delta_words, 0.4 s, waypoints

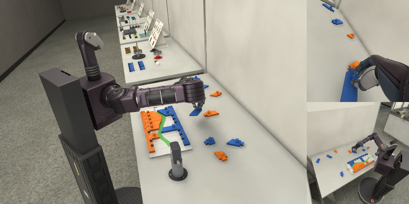R 162 697 1171, -1 100 -2, 83 2 55, 9, tips 12 27 104, 20 49 105, 5 48 105, -8 36 48, -17 33 44. Base. Camera 773, -6 47 88, 99 13 0

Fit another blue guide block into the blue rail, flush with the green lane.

R left 1 up 1 close 9t501512496i499494498m500494497r499499499l501500500 B506583368
